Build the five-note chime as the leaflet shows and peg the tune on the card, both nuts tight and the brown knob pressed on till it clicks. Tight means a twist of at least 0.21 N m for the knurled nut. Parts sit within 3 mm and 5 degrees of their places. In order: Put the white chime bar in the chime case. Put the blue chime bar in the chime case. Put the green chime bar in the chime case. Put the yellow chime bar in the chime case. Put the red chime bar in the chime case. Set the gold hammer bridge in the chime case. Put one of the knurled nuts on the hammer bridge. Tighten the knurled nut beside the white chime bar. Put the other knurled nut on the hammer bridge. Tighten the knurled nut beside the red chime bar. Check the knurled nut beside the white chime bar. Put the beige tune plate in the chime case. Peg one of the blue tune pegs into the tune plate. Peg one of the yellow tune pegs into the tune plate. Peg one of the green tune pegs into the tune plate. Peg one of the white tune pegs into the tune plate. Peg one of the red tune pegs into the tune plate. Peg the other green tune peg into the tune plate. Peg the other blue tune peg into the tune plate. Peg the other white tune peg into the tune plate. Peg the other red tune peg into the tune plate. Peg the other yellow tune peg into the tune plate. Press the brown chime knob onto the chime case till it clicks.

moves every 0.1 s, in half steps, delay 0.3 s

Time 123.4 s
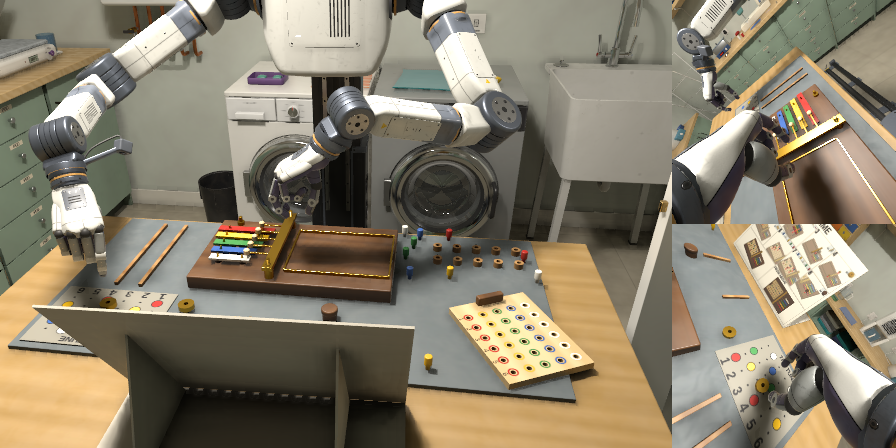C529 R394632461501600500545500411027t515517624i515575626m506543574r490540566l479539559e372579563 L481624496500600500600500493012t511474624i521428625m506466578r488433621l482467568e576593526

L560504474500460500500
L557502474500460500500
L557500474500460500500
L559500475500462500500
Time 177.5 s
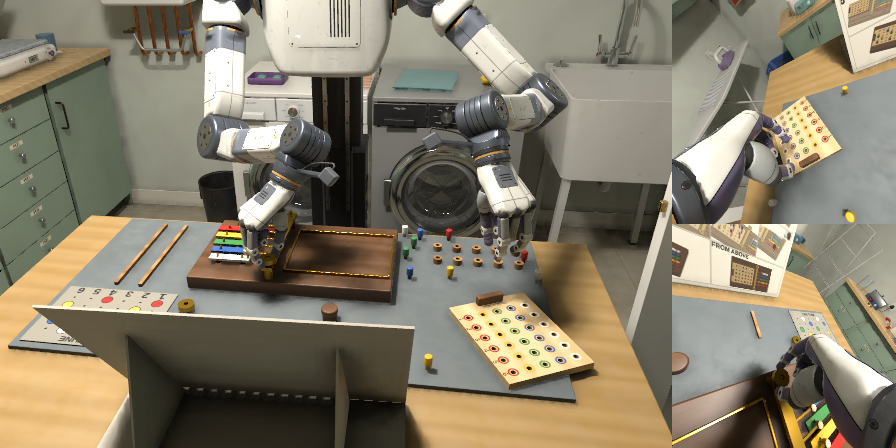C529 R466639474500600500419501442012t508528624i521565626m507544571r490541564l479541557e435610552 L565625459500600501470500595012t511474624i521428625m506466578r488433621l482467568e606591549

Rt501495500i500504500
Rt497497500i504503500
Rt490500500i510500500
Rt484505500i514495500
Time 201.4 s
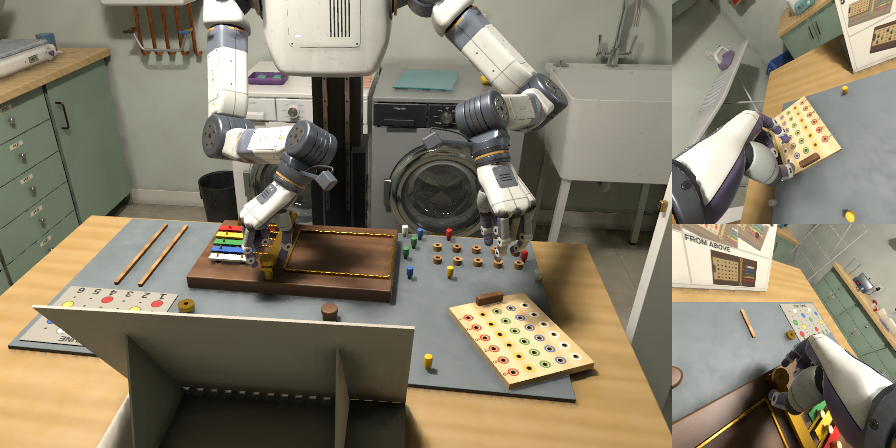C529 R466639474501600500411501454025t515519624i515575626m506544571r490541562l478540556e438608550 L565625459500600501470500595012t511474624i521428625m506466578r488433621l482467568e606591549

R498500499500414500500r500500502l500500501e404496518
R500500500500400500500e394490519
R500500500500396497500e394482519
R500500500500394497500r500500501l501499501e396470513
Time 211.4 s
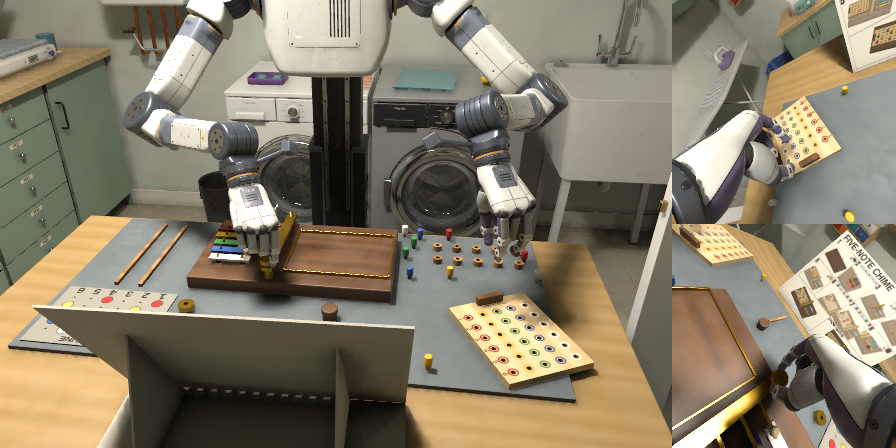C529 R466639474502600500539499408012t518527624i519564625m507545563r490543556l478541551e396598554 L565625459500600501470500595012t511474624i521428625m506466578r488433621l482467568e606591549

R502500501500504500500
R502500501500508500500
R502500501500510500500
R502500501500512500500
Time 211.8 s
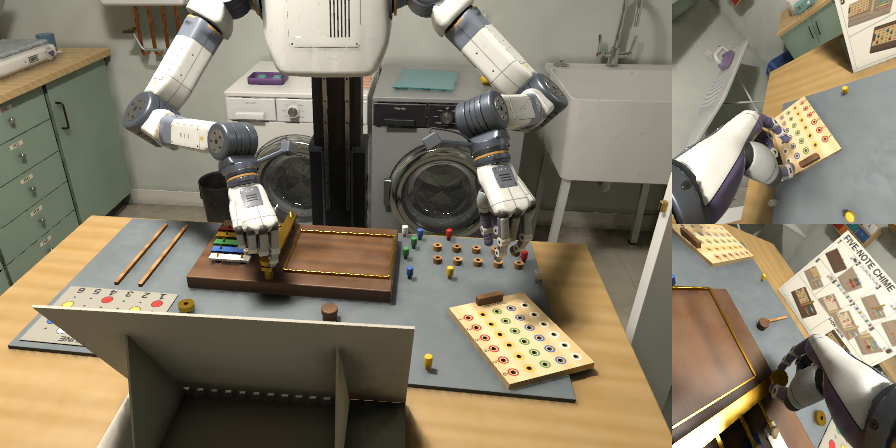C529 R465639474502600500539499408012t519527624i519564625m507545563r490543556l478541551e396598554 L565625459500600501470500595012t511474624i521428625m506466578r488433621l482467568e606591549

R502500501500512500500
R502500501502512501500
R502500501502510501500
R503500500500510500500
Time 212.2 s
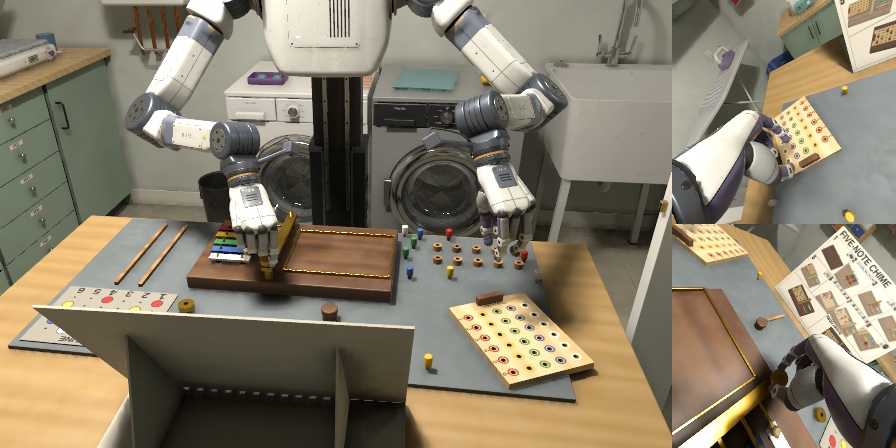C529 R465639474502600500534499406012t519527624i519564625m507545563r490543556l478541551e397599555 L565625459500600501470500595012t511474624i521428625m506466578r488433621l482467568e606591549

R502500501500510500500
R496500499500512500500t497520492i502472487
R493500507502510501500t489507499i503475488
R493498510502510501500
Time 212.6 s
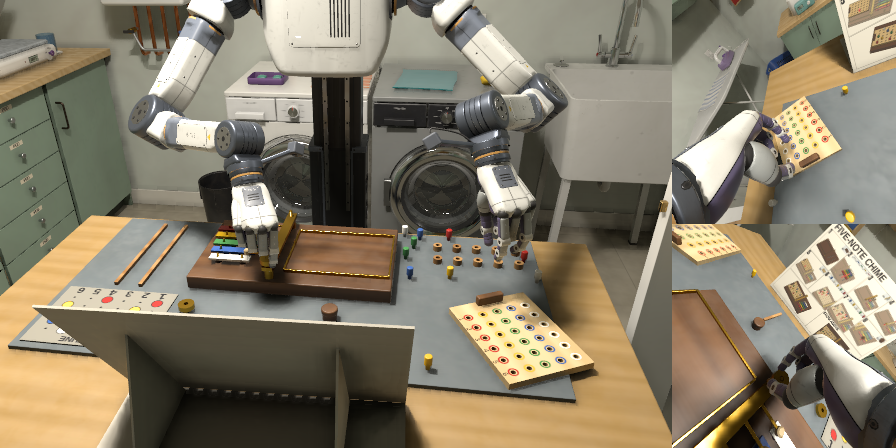C529 R466639474502600500528499404004t529534622i518562625m507545563r490543556l478541551e399600555 L565625459500600501470499595012t511474624i521428625m506466578r488433621l482467568e606591549

R499496504500500500500i504478490
R499498502t493505499i505477489
Rt493506498i505476489
Rt493507497i505476488
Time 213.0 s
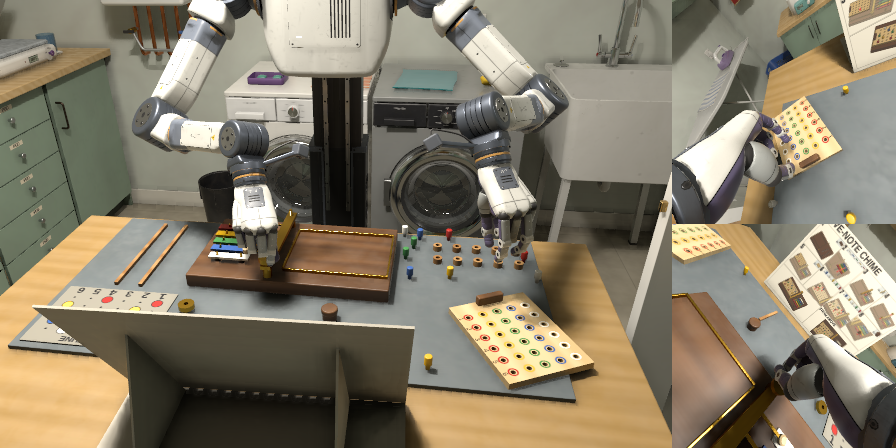C529 R466639473502600500522500402000t526554615i517554623m507545563r490543556l478541551e400601555 L565626459500600501470499595012t511474624i521428625m506466578r488433621l482467568e606591549

Rt493508496
Ri505475487
hold
Rt489484508i499505502m500499505r500498505l501499504
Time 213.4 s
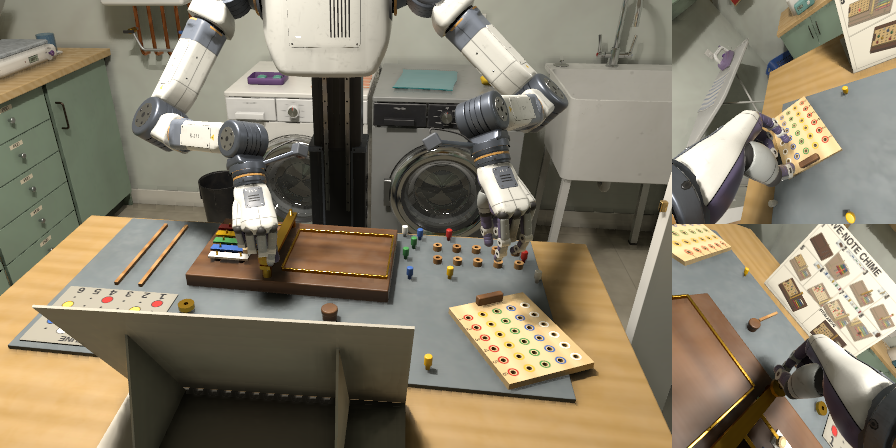C529 R466639473502600500523499403000t526554617i517552624m507545563r490543556l478541551e400601555 L565625459500600501470499595012t511474624i521428625m506466578r488433621l482467568e606591549

Rt489487508m499499512r501497510l501498509
Rt489489506
Rt490492505l500499505
R494502501t492499500i502486495m500501500r500501500l500499500
R496500499t495510495i505474489m500500497r500500497l500500497
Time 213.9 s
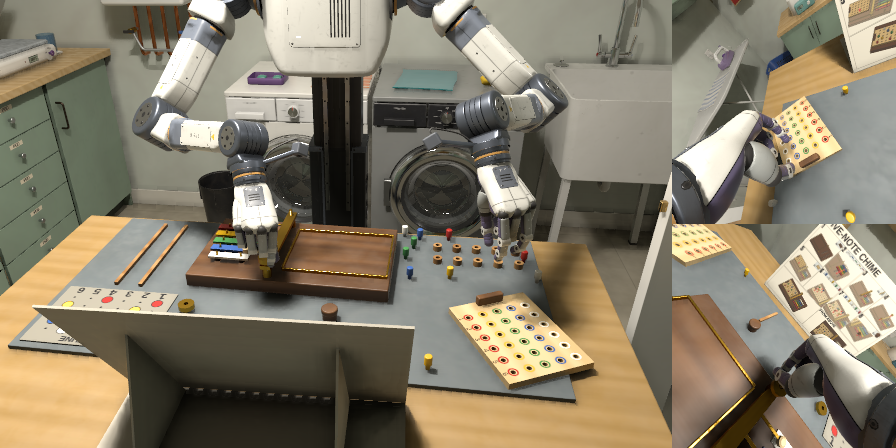C529 R467638473503600499523499403000t524551620i516557626m506543571r490540563l479540557e400601555 L565625459500600501470499595012t511474624i521428625m506466578r488433621l482467568e606591549

R494498498t496518489i507467483
R497492498500498500500i506470484m500500497r500500497l501500497
R498484499500492500500m500500497r500500497l501501498
R497480500499486502500t494517490m501500497l501501498
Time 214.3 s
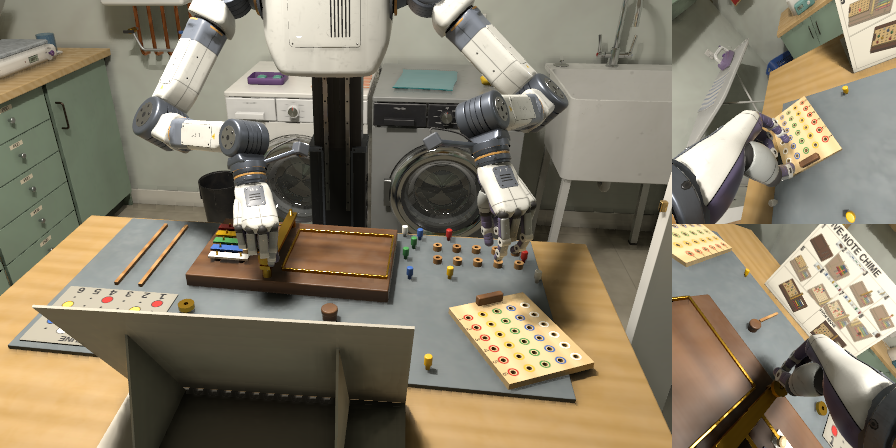C529 R467638473502600500523499403000t525552621i516554625m506544572r490540564l479539558e400601555 L565625459500600501470499595012t511474624i521428625m506466578r488433621l482467568e606591549

R496480502499476502500t493516491i505475486m501500497r500500497l500500498
R498482503498468499500t493517490i505474486m500500497l500500498
R497484500498462499500m500500497r500501497l500500498
R498488503500462500500m500500497l500501498
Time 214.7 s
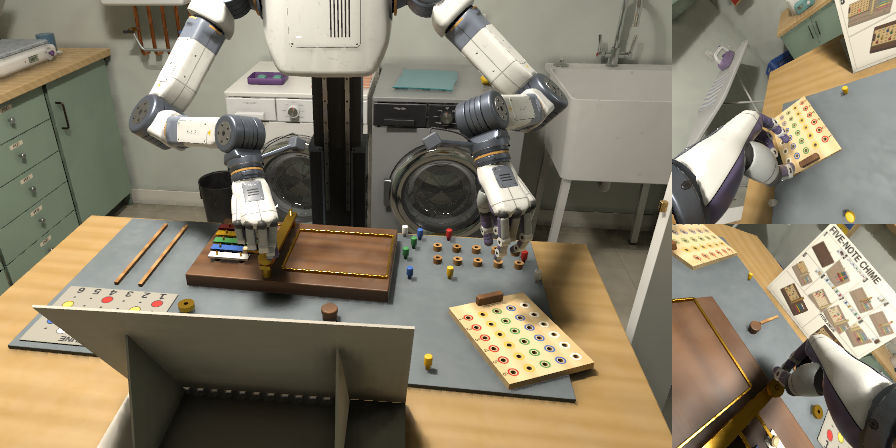C529 R466636473502600500528499404000t526552620i517551624m506544569r491540561l480540555e399600554 L565625459500600501470499595012t511474624i521428625m506466578r488433621l482467568e606591549

R498490503500460500500m500500497r499501498
R500492507500460500500m500501498r499501499l500501499
R500496507498460499500m500501498r499501499
R500498507498462499500r500502499l500501499
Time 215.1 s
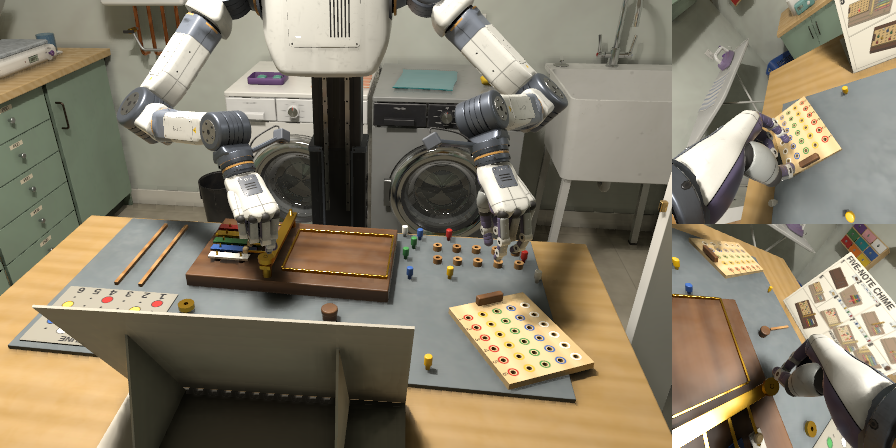C529 R466632474502600499553498415000t526551620i517550624m507544565r491541557l479540552e394595552 L565625459500600501470500595012t511474624i521428625m506466578r488433621l482467568e606591549

R499500504500464500500
R502500504500470500500
R502502504500480500500
R502500501500488500500
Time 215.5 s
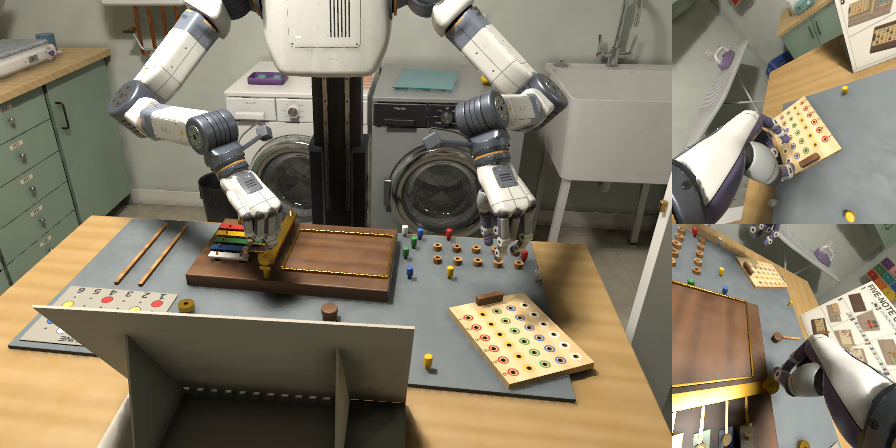C529 R466631475502600499574498433000t526551620i517550624m507545563r490542556l478541551e391591551 L565625459500600501470500595012t511474624i521428625m506466578r488433621l482467568e606591549

hold
hold
hold
Rt495517491i504481490
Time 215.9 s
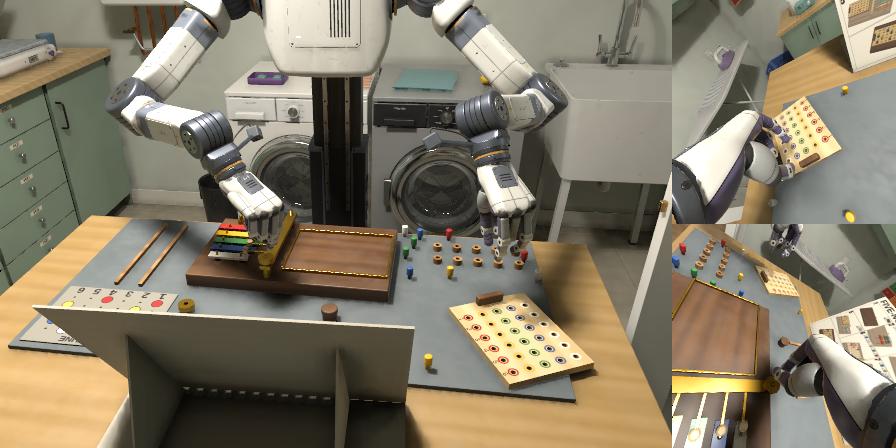C529 R466632475502600499582498443000t526551620i517550624m507545563r490543556l478542551e390589549 L565625459500600501470500595012t511474624i521428625m506466578r488433621l482467568e606591549

Rt494507497i502490496m500500505
Rt491483506i501515504m499497526r500499502l500500501
Rt491457507i503540503m497521554r500497503l500500502
Rt491444503i505545500m499551554r500497506l500499503
Rt496461500i505536497m501563534r500499507l500498504
Rt498474496i504518497l501498506
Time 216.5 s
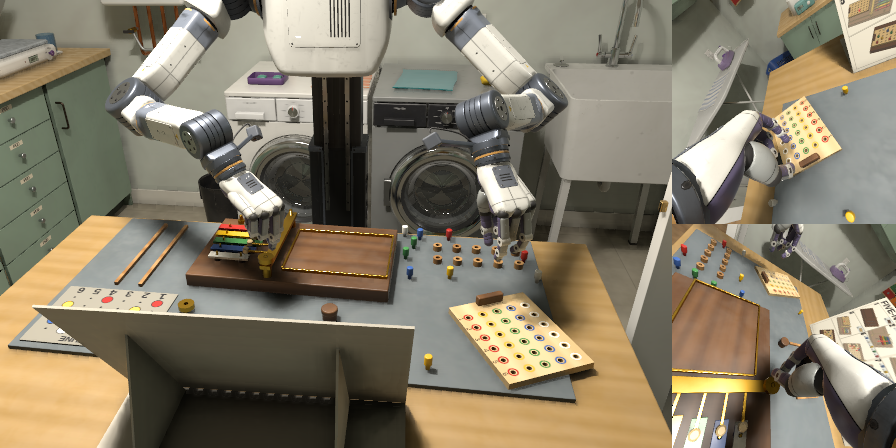C529 R466632475502600499582498443000t523545623i517558627m506541579r490542557l478542551e390589549 L565625459500600501470500595012t511474624i521428625m506466578r488433621l482467568e606591549

Rt499487496i502508498m501519500r500501503
Rt499492498i501504499r500500502l501499503
Rt499504500i501496500m500496499
R499502502500498500500t499516501i501490500m500488500l500500501
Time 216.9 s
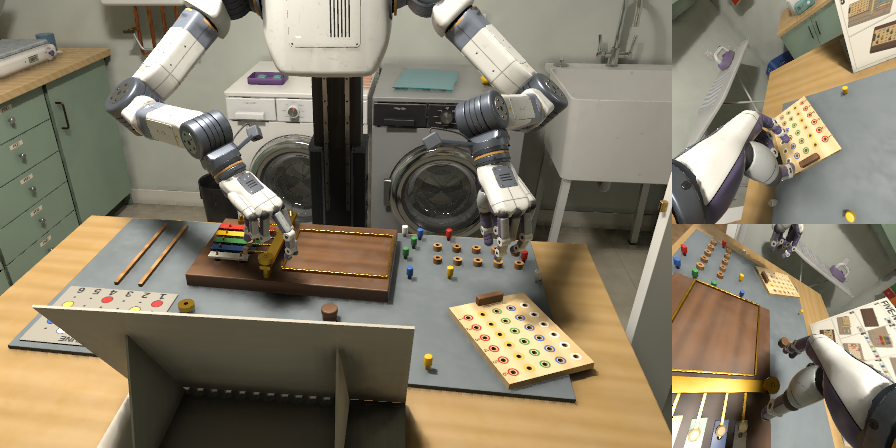C529 R466632475502600499582498443095t516493625i523603625m506603626r490540564l479539557e390589549 L565625459500600501470500595012t511474624i521428625m506466578r488433621l482467568e606591549

R496504502500494500500t500515501i500488500m500487500
R496510502502490501500t500512500i500489500m500487501
R494512501500488503500t500512500i500488500m500488500
R494514501500486503500t500513500i500488500m500488500
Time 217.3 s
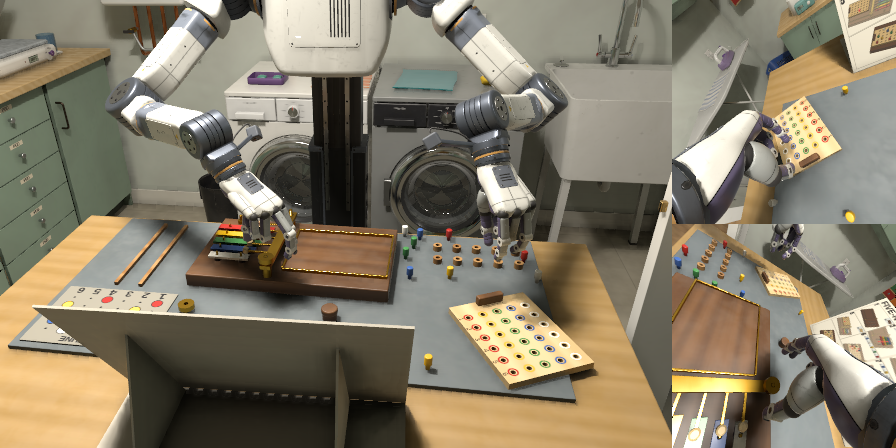C529 R466632476502600499583498444082t515500625i524595626m506597625r490540566l479539559e390589549 L565625459500600501470500595012t511474624i521428625m506466578r488433621l482467568e606591549

R492516501500486503500t500506500i500489500m500488500
R494518501t500503500i500495500m500495500
R496516502500496500500t500502500i500496500m500495500
R499514502500498500500
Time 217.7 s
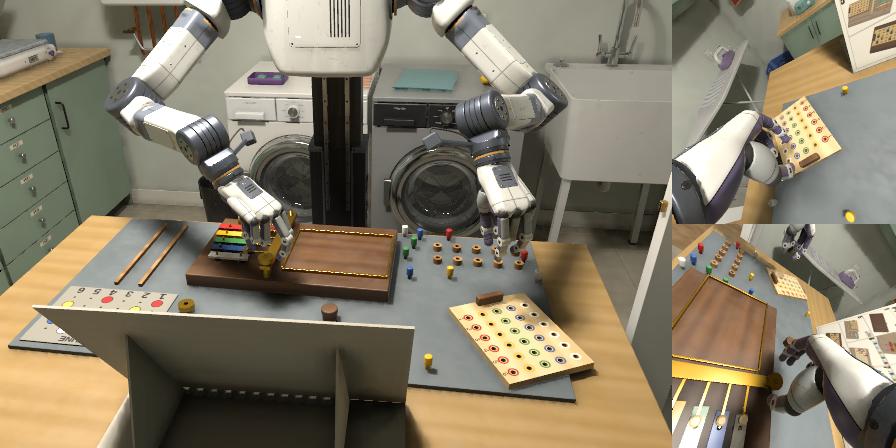C529 R465634476501600500587499451052t515515625i524581625m506582625r490540566l479539560e390589548 L565625459500600501470500595012t511474624i521428625m506466578r488433621l482467568e606591549

R500512500m500498500
R500508500t501510498i500494499m500495499r500500498l500500498
R500504500t500501500i501500500m501500500r500500501l501500500
Ri500501500m500501500r500500501l500500501
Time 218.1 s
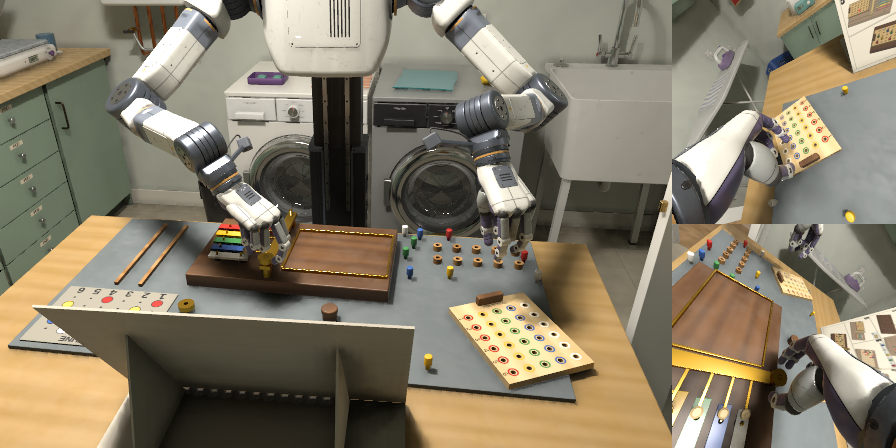C529 R464637476500600500589500454044t515517625i523576626m506576625r490540566l479539560e391589549 L565625459500600501470500595012t511474624i521428625m506466578r488433621l482467568e606591549

R500502500l500500501
hold
hold
hold
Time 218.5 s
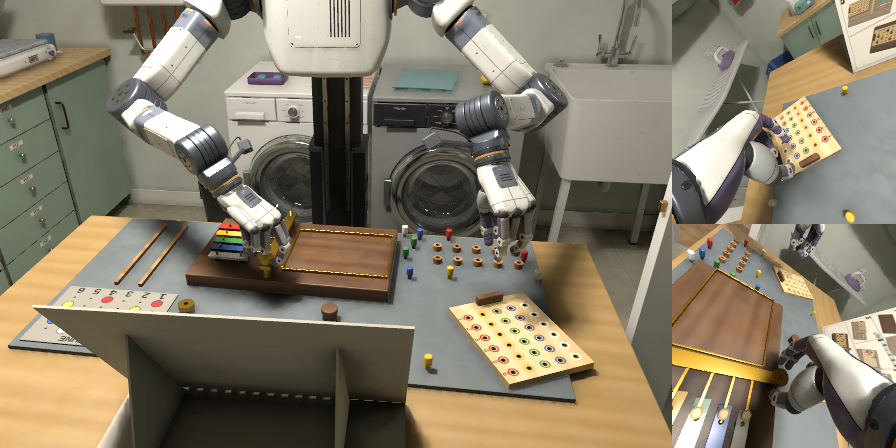C529 R464638476500600500589500454041t515519624i524575625m506575625r490540566l479539560e391590549 L565625459500600501470500595012t511474624i521428625m506466578r488433621l482467568e606591549

Rt500506500i500495500m500495500
hold
R499500502t500506500i500495500m500495500
Rt500505500i500495500m500495500
Rt500505500i500495500m500495500
Rt500505500i500495500m501500500
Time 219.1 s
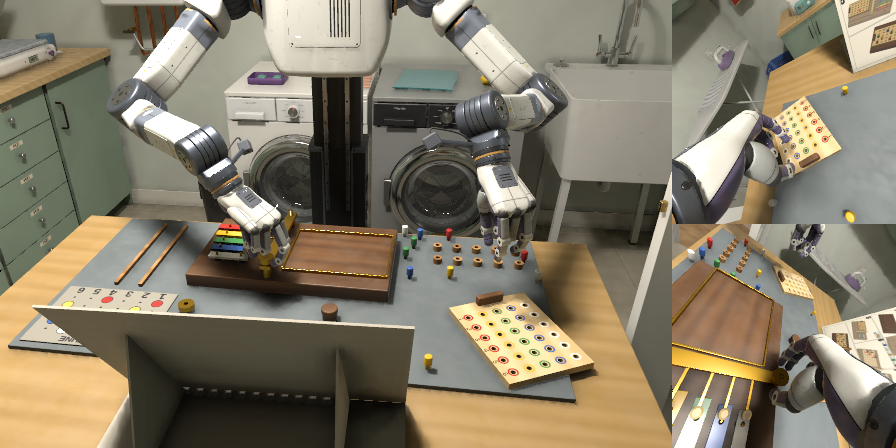C529 R464638476500600500589500454035t515522625i524571625m506572625r490540566l479539560e391590549 L565625459500600501470500595012t511474624i521428625m506466578r488433621l482467568e606591549

Rt500505500i500501500m500501500
Rt500501500i500499500m500499500
Rt501510497i499493498m500492498r500500499l500500499
Rt502521492i498486496m500487495r500500497l500500497
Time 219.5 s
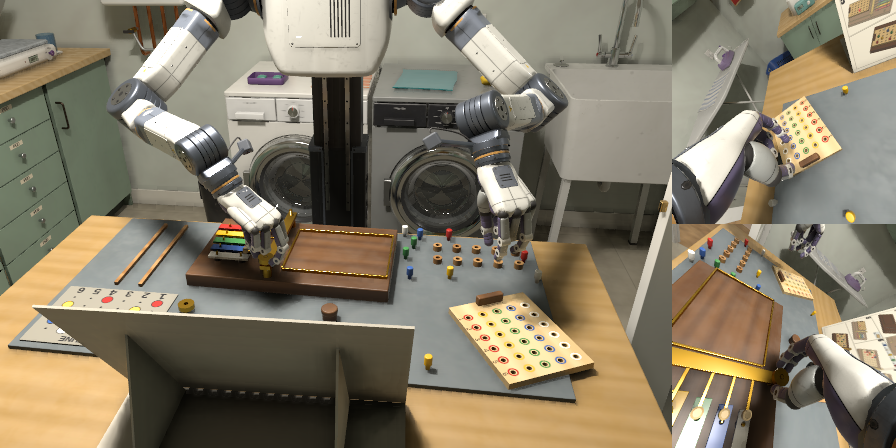C529 R464638476500600500589500454025t515528625i524567626m506569626r490540566l479539560e391590549 L565625459500600501470499595012t511474624i521428625m506466578r488433621l482467568e606591549

Rt503526490i498484495m499485494l501500497
R500500500r500500497
Rt502519494i498489497m500490497r500500497l501501497
Rt503522492i498488496m500488496
Rt503525490i498486496m500487495r500500497l500500498
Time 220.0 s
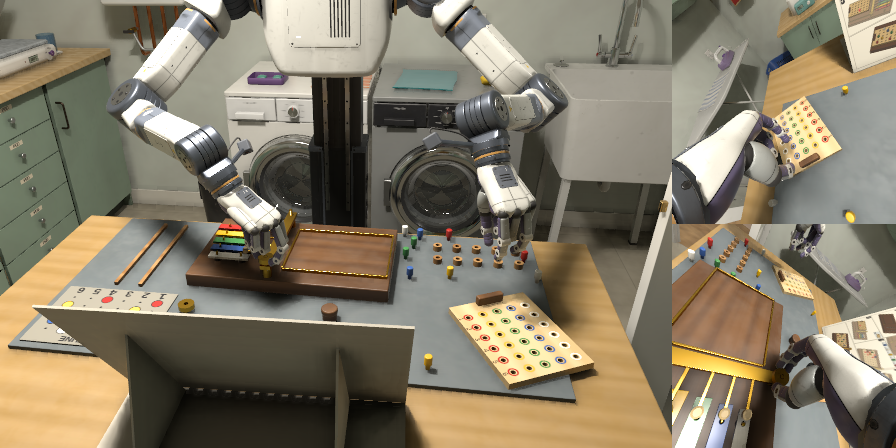C529 R464639476500600500589500454021t515531624i524566625m506567625r490540564l479539557e391590549 L565625459500600501470499595012t511474624i521428625m506466578r488433621l482467568e606591549

Rt503521493i498488497m500489496r500500497l500500498
Rt503524491i497487496m500488495l500500498
Rt504527489i497486495m500486494r500501497l500501498
Rt504528488i497485495m500485494
Rl500501499
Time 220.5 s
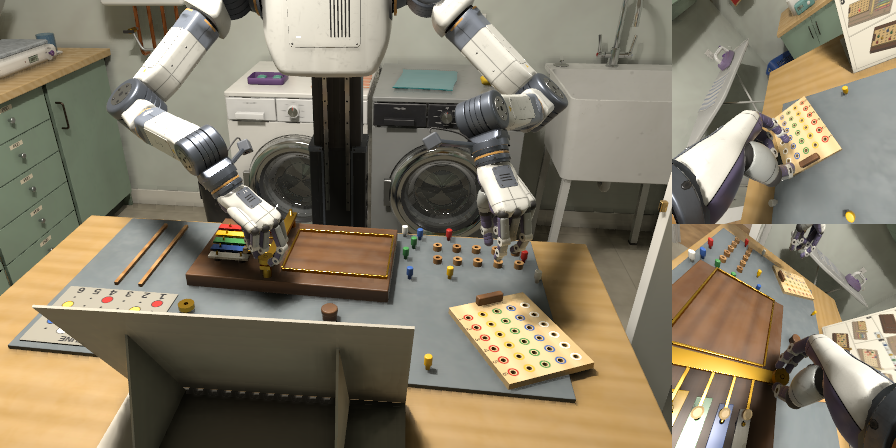C529 R464638476500600500589500454020t515531624i525565625m506567625r491540560l479540554e391590549 L565625459500600501470500595012t511474624i521428625m506466578r488433621l482467568e606591549

Rr499501499l500501499
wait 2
R500500500500504500500r500502499
R500498500500506500500
R498498499500510500500
R500498497500512500500
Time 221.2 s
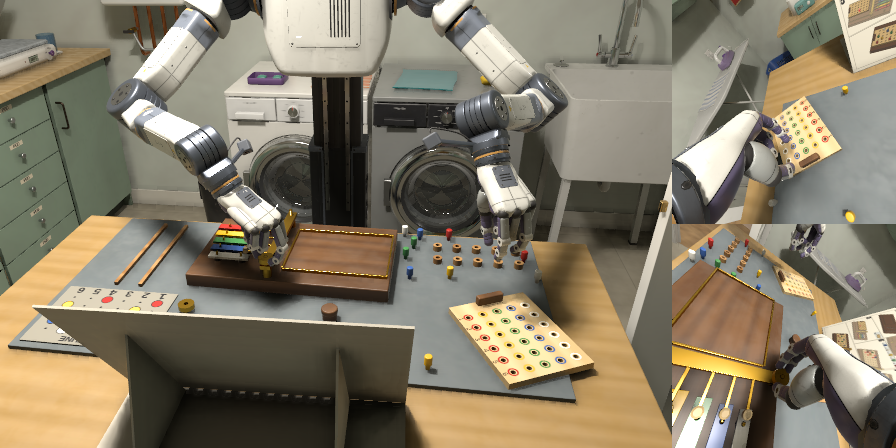C529 R464638476500600500589500454020t515531624i524565625m506567625r490542556l478542551e391590549 L565625459500600501470500595012t511474624i521428625m506466578r488433621l482467568e606591549

R500498497500514500500
R498498499499514502500
R498498499499516502500
R498498499500516500500
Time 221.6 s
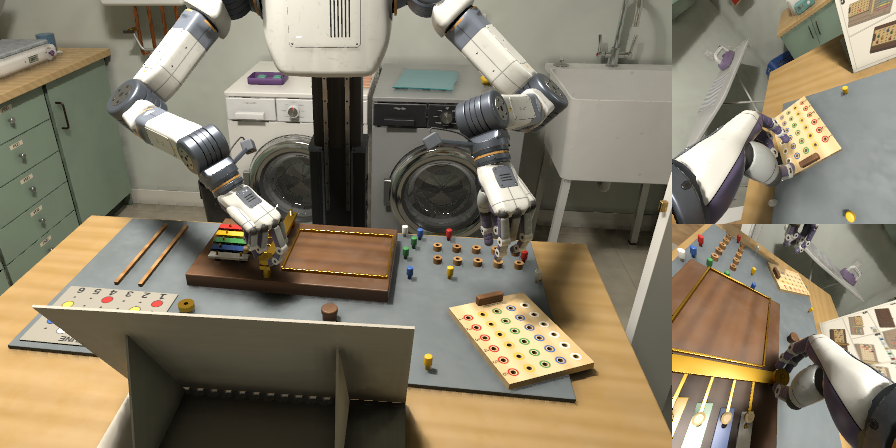C529 R464638476500600500586500448020t514531624i524565625m506567625r490543556l478542551e391590550 L565625459500600501470500595012t511474624i521428625m506466578r488433621l482467568e606591549

R498498499500516500500t508528489
R498498499500514500500
R497498498500514500500
R497498498500514500500e496498502
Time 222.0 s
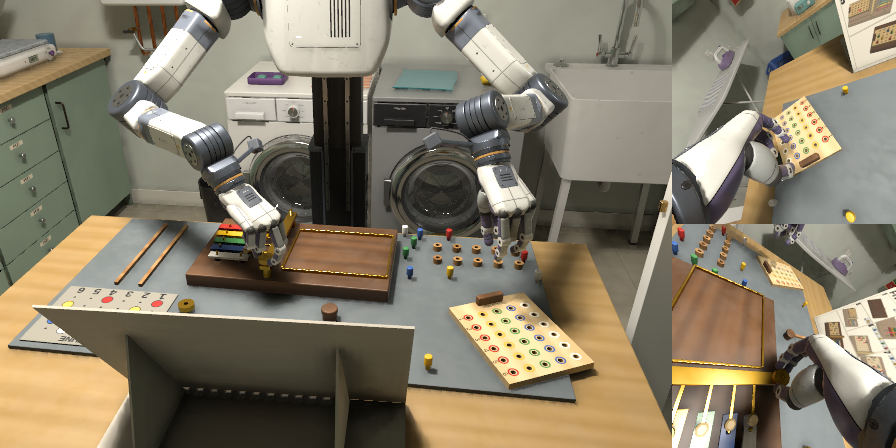C529 R464638476500600500580500440021t512531624i524565625m506567625r490543556l478542551e391591551 L565625459500600501470500595012t511474624i521428625m506466578r488433621l482467568e606591549

R498498499500512500500t510528489
R498498499499512502500
R498498499500512500500
R500498500500512500500
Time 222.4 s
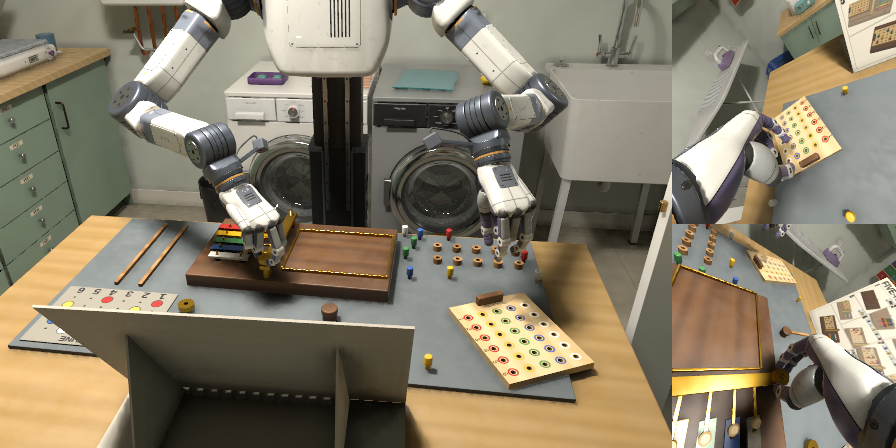C529 R464638476500600500574500433020t512531624i524565625m507567625r490543556l478542551e390592552 L565625459500600501470500595012t511474624i521428625m506466578r488433621l482467568e606591549

Rt511528488i497484494
R500500500500506500500
hold
R498498499500506500500t512529488
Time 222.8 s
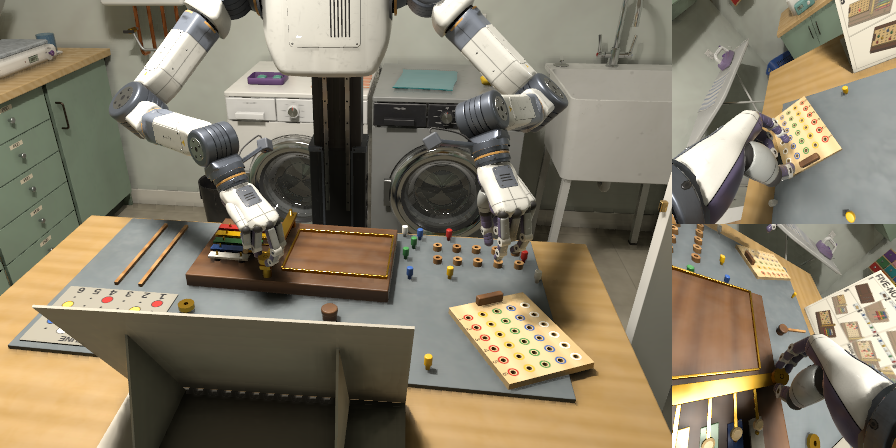C529 R464638476500600500570500428020t512531624i524565625m507567625r490543556l478542551e390592553 L565625459500600501470499595012t511474624i521428625m506466578r488433621l482467568e606591549

hold
R498498499500506500500
hold
R500498500499504502500t513529488
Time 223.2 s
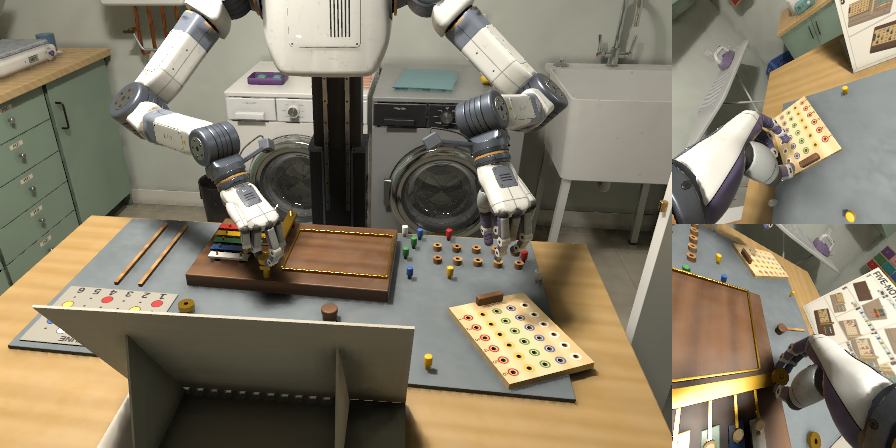C529 R464638476501600500568500426020t512530624i524565625m507567625r490543556l478542551e391593553 L565625459500600501470500595012t511474624i521428625m506466578r488433621l482467568e606591549

R500498500499504502500
R500500500500506500500
hold
R496498499500504500500t500525490
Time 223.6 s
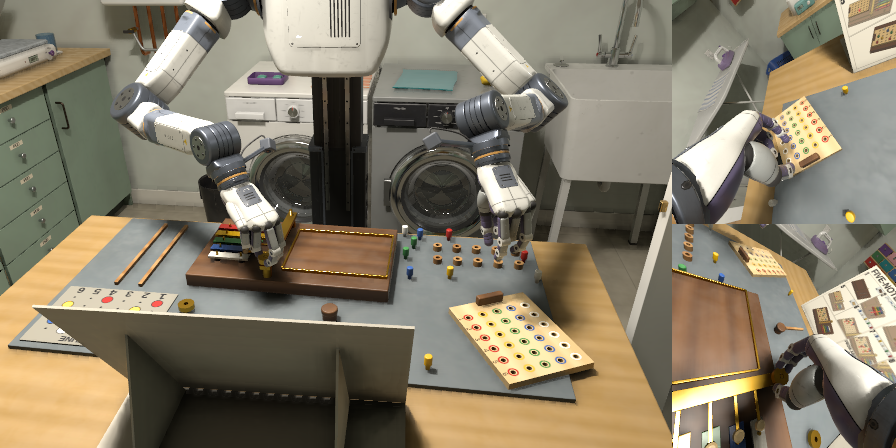C529 R464638476500600500566500425021t514530624i524565625m507567625r490543556l478542551e391593553 L565625459500600501470500595012t511474624i521428625m506466578r488433621l482467568e606591549

hold
Rt498524490
hold
hold
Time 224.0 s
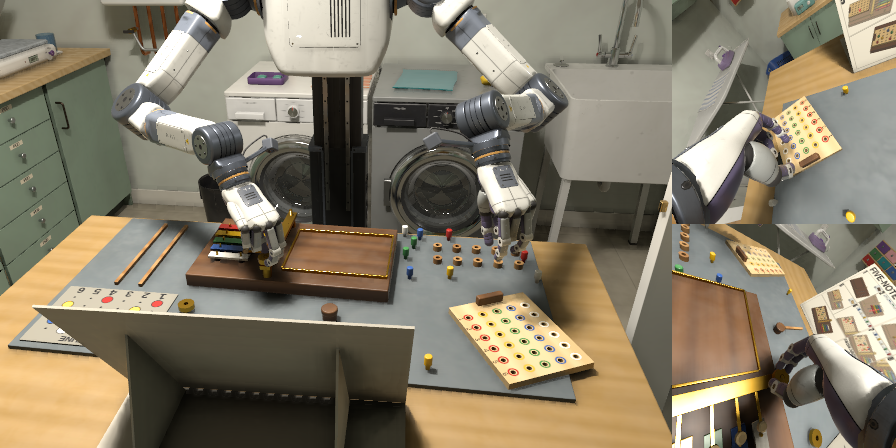C529 R465638476500600500565500424017t523533623i524564625m506566625r490543556l478542551e391594553 L565625459500600501470500595012t511474624i521428625m506466578r488433621l482467568e606591549

R500500500500500500500t497524490i498485495
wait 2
R497500500t496524490i498486495
R500500500
hold
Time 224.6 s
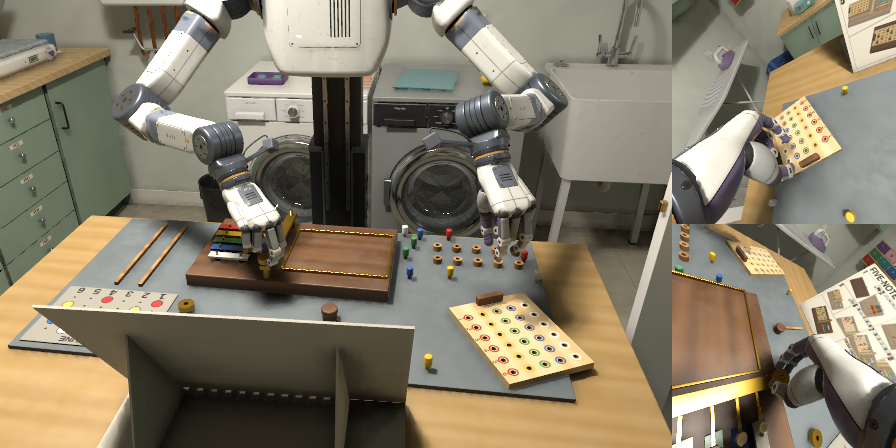C529 R465638476500600500565500424017t522533623i524564625m506566625r490543556l478542551e391594553 L565625459500600501470500595012t511474624i521428625m506466578r488433621l482467568e606591549

Rt495524490
hold
Rt497523491i497488496
Rt497512496i499494498m500493497
Rt501500500i501500500m500501500
Rt500498500i501502500m500502500
Rt500496500i500504500m500504500
Rt497487500i500512500m500511500r500498502l500499501
Rt495483500i499514500m500514500r500499504l500499503
Rt495487500i499510500m500508500r500497504l501497504
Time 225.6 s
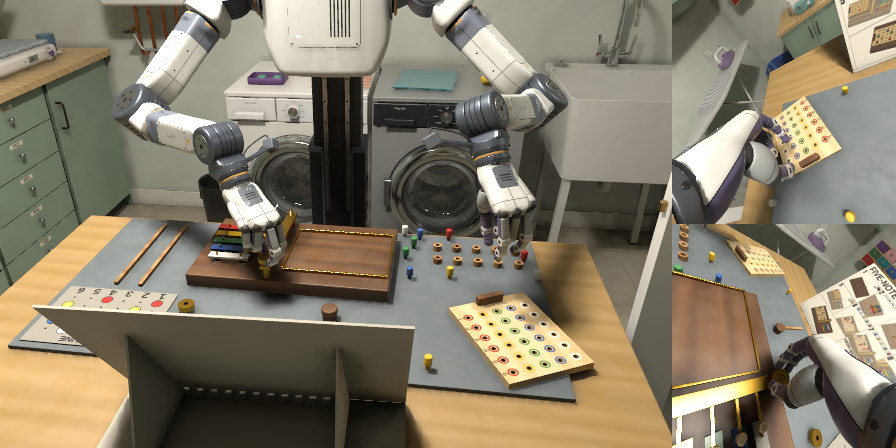C529 R465638476500600500564500424020t522531624i525565625m506567625r490543556l478542551e391594553 L565625459500600501470500595012t511474624i521428625m506466578r488433621l482467568e606591549

Rt496494500m500502500r500499506l501499505
Rr500499503
Rr500500502l500500503
Rr500500502
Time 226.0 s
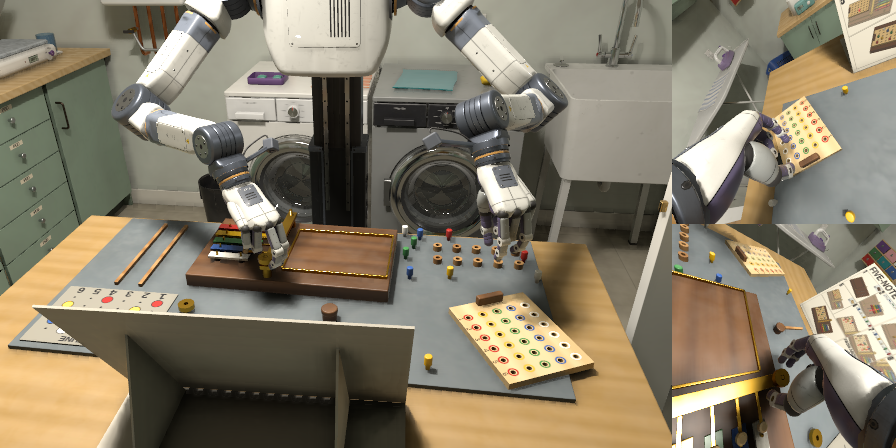C529 R465638476500600500565500424049t517515624i524579625m506581625r490541559l478540554e391594553 L565625459500600501470500595012t511474624i521428625m506466578r488433621l482467568e606591549

Rl500500502
R498498499r500500502
R497494498500502500500r500500502
R495488497
R497484498
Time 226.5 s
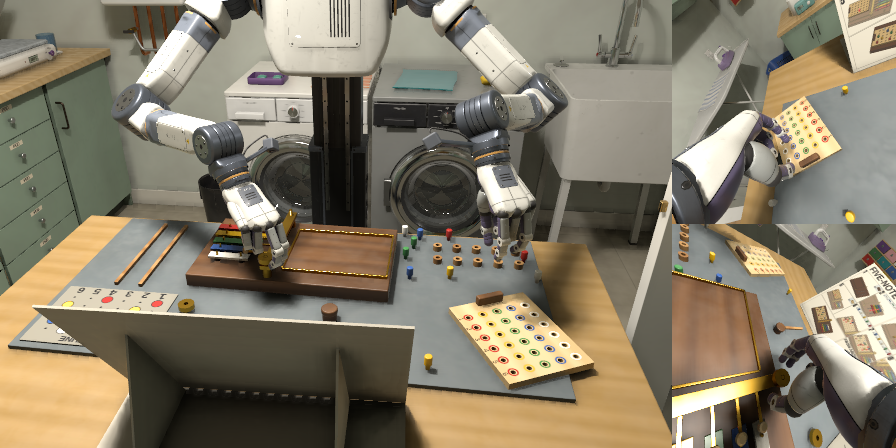C529 R465638476500600500565500424050t515514624i524579625m506580625r490540564l479539558e391594553 L565625459500600501470500595012t511474624i521428625m506466578r488433621l482467568e606591549

R500476500
R500470503
R494472498
R483484493502498501500
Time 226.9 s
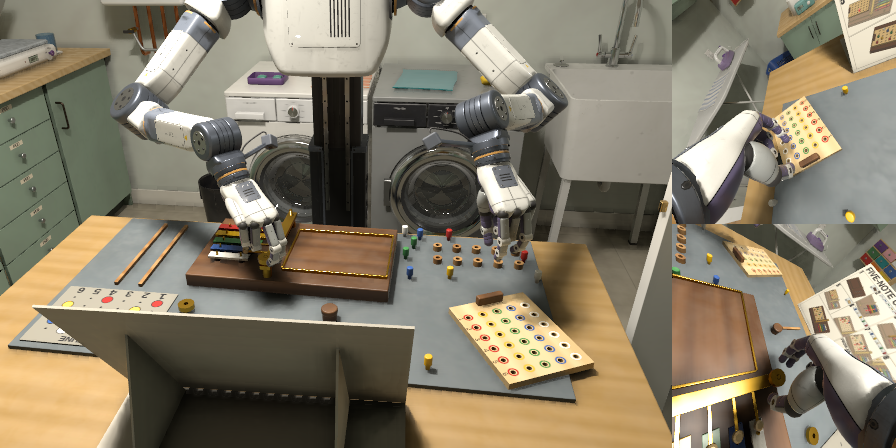C529 R464636476500600500564499423050t515514624i524579625m506580625r490540566l479539559e391593553 L565625459500600501470500595012t511474624i521428625m506466578r488433621l482467568e606591549

R469490488502494501500
R457490482500492500500
R444488476498490499500
R433492470500488500500
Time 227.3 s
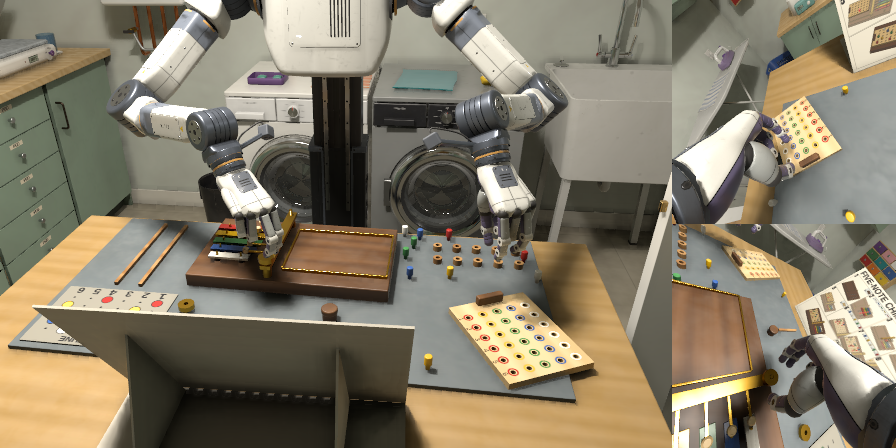C529 R462631475500600500565500424050t515514624i524579625m506580625r490540566l479539559e389591552 L565625459500600500470500595012t511474624i521428625m506466578r488433621l482467568e606591549

R426502466500486500500
R425512465500488500500
R426520466500488500500
R426520466500488500500
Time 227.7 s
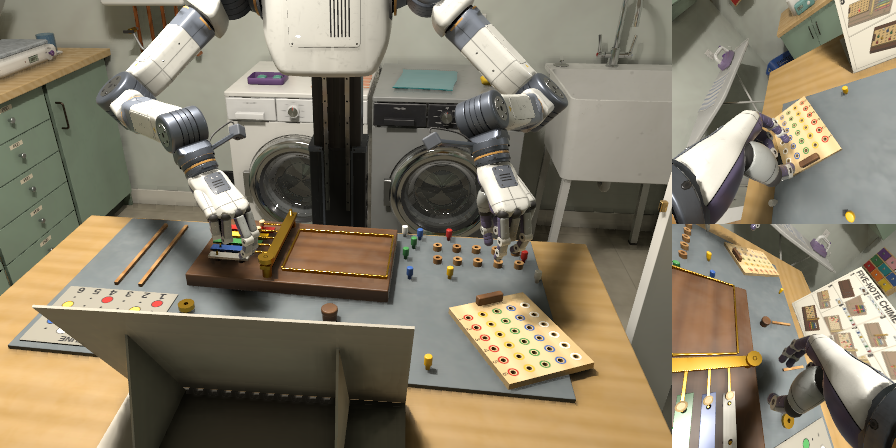C529 R452630471500600500569500428050t515514624i524579625m506580625r490540566l479539559e385587552 L565625459500600500470500595012t511474624i521428625m506466578r488433621l482467568e606591549

R434524469500488500500
R445530474499490502500
R465536483
R484536491500498500500
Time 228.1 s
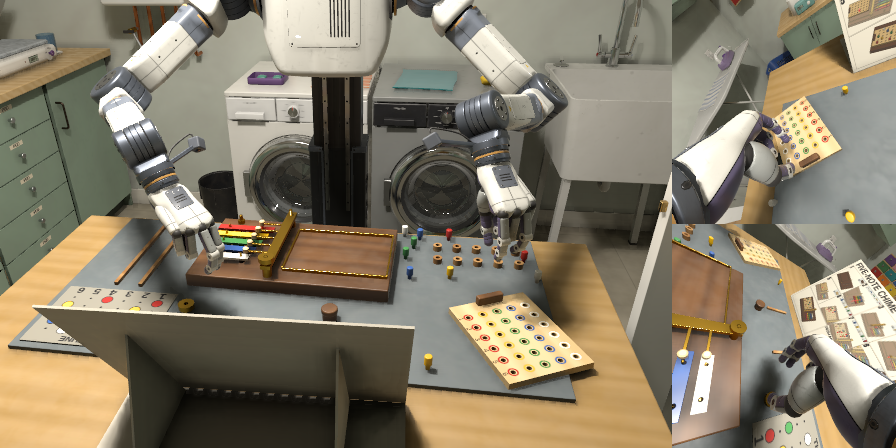C529 R437633464500600500576500434050t515514624i524579625m506580625r490540566l479539559e383584552 L565625459500600501470500595012t511474624i521428625m506466578r488433621l482467568e606591549

R496530499500498500500
R500520500
R500512500
hold
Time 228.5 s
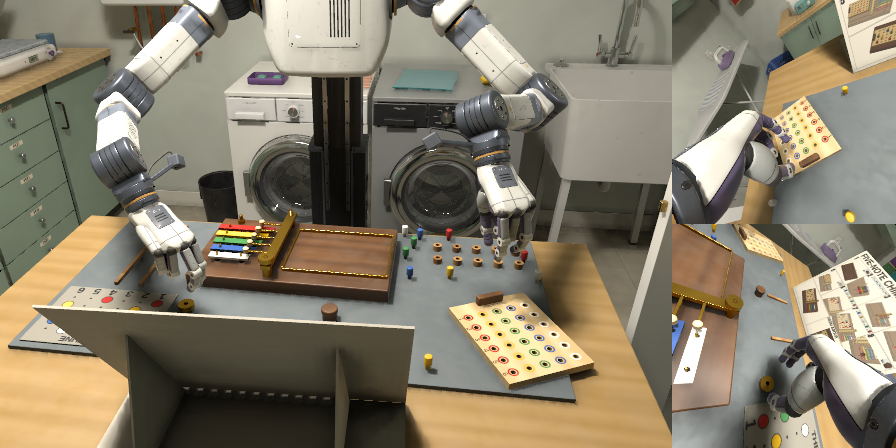C529 R429640460500600500579500438050t515514624i524579625m506580625r490540566l479539559e385585550 L565625459500600501470500595012t511474624i521428625m506466578r488433621l482467568e606591549

R500502500
hold
hold
Ri500500501
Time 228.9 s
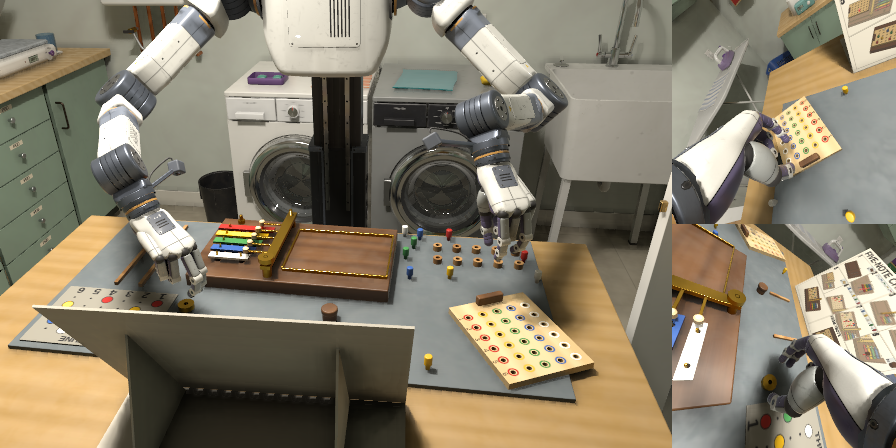C529 R429642460500600500579500439050t515514624i524579625m506580625r490540566l479539559e385586550 L565625459500600501470500595012t511474624i521428625m506466578r488433621l482467568e606591549

Rt499497501i499505501m500494498
Rt500488502i497514502m499479487
Rt500481501i495521500m499468468
Rt500480499i494519498m500474460
Rt500485497i494512497m501486469
Rm501495484
Rm501498493
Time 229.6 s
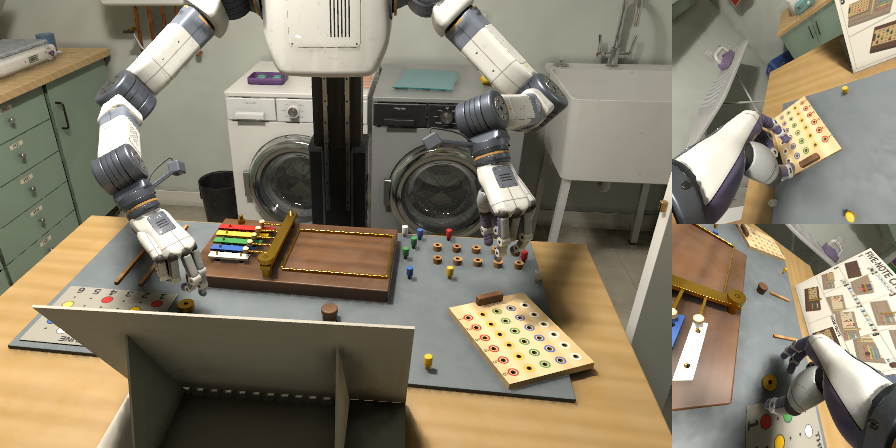C529 R429642460500600500579500439058t515502626i521594627m505558610r490540566l479539559e385586550 L565625459500600501470500595012t511474624i521428625m506466578r488433621l482467568e606591549

Rm500500494
hold
hold
hold
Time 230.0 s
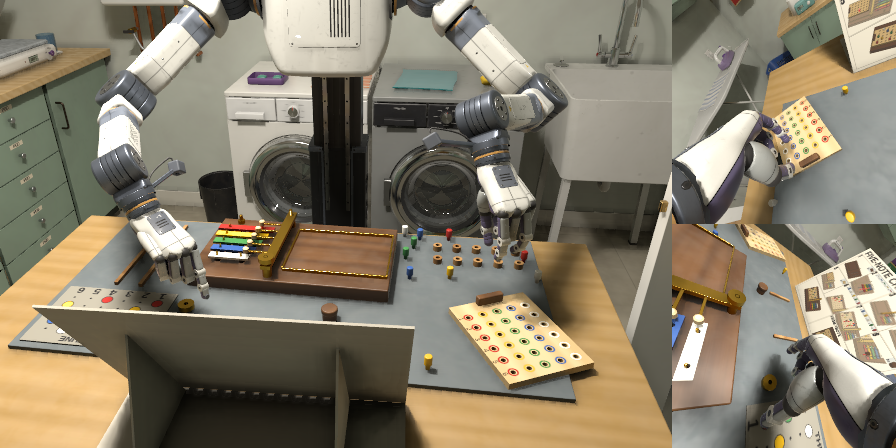C529 R429642460500600500579500439071t515488623i515606624m506543578r490540566l479539559e385586550 L565625459500600501470500595012t511474624i521428625m506466578r488433621l482467568e606591549

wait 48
R500504500t500514502i500485502
R500508500t500517502i500482502
R500512500t500515501i500485501
R500516497t500510500i500489500
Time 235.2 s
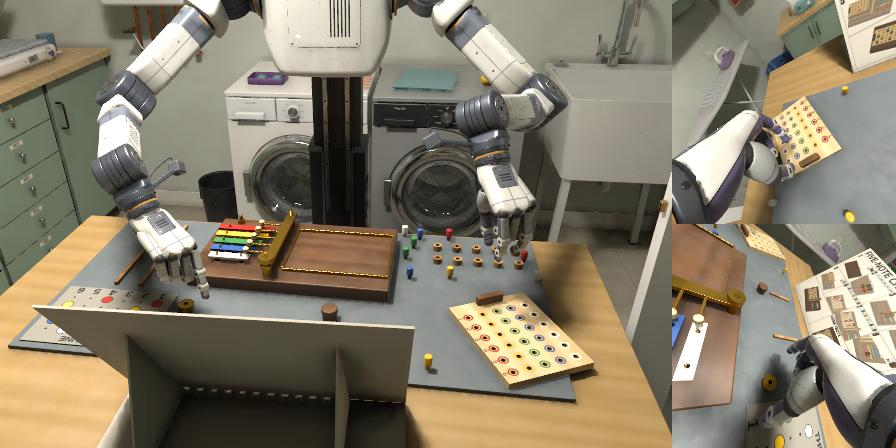C529 R429642460500600500579500439072t515488623i515605624m506544574r490540566l479539559e385586550 L565625459500600501470500595012t511474624i521428625m506466578r488433621l482467568e606591549

R500520497t500510500i500489500
R500522497500502500500t500512500i500489500
R500524500t500503500i500498500
R502526501t501507499i501494499m500500498r500500498l500500499
